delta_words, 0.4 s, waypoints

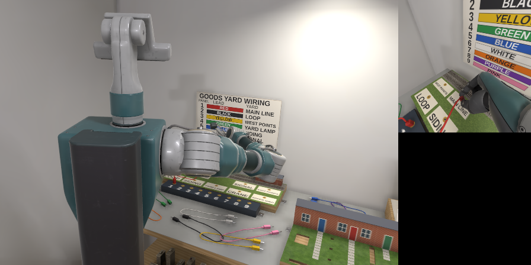R 46 548 1334, -57 82 3, 4 0 100, 0, tips 8 39 124, 21 57 127, 6 45 62, -10 43 56, -22 42 51. Camera 675, 1 30 95, 100 -2 0

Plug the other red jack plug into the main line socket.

R right 23 down 43 away 19 tipaway 1 cw 9 tipleft 10t508517494i499480492m500500500r500500500l500500500
